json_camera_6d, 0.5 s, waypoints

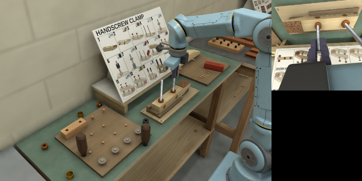R 164 -71 1016, 0 82 57, -54 48 -69, 8. Base. Camera 665, 0 -82 -57
{"arm": {"position": [0.164, -0.071, 1.016], "rotation": [0.842, 0.304, -0.445, -0.539, 0.480, -0.692], "gripper": 0.008}, "base": [0.000, 0.000, 0.000]}

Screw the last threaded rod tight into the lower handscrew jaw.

{"arm": {"position": [0.163, -0.071, 1.014], "rotation": [0.799, 0.343, -0.494, -0.602, 0.455, -0.657], "gripper": 0.022}, "base": [0.000, 0.000, 0.000]}
